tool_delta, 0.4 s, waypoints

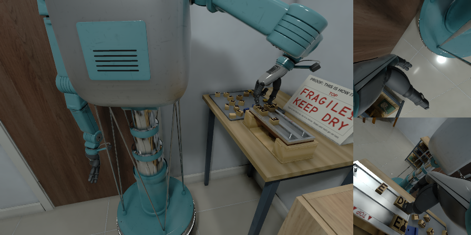R 332 330 646, 0 100 0, -98 0 -17, 21, tips 15 22 124, 15 72 126, 6 43 74. L -435 726 611, -4 57 -82, 25 -79 -56, 96, tips 15 12 123, 21 -106 124, 4 -106 125. Base. Camera 1268, -1 52 85, 100 3 0

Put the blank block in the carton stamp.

R490507500500500501503t500497500i500503500m500500500 L500500500500500500500t500500500 B499501500
